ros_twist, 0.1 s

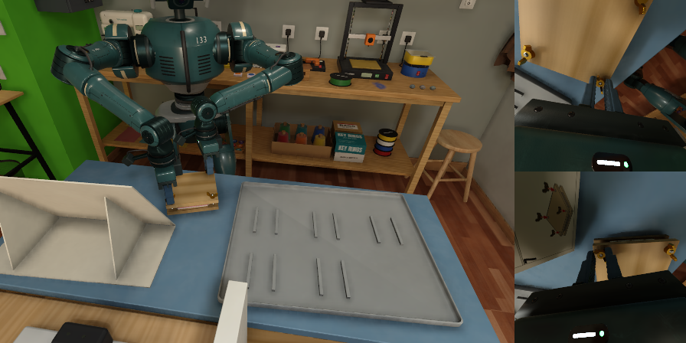R 553 -98 58, 2 -1 -100, -99 -12 -2, 19. L 438 28 58, 0 0 -100, -99 -13 0, 15. Base. Camera 1229 -26 620, -78 21 -59, 25 97 3

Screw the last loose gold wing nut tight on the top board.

right_twist: {linear: {x: 0.000, y: 0.005, z: 0.006}, angular: {x: -0.01, y: 0.04, z: 0.70}}
right_gripper: {position: 0.052}
left_twist: {linear: {x: -0.003, y: 0.000, z: 0.007}, angular: {x: -0.03, y: -0.02, z: 0.73}}
left_gripper: {position: 0.052}
cmd_vel: {linear: {x: 0.000, y: 0.000}, angular: {z: 0.00}}
